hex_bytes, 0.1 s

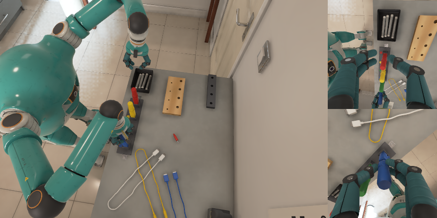R -155 814 296, 0 100 0, -78 0 -63, 16, tips 0 -16 145, 12 15 145, -12 18 146. L -110 724 597, -13 99 2, 98 13 -15, 24, tips 0 21 145, 12 -20 146, -12 -20 146. Base. Camera 948, 1 89 47, 100 -2 0

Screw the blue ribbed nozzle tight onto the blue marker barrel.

80980B83D800800800FEE800800800800800800800800800800800800800800800CF5800800800800800800800800800800800800
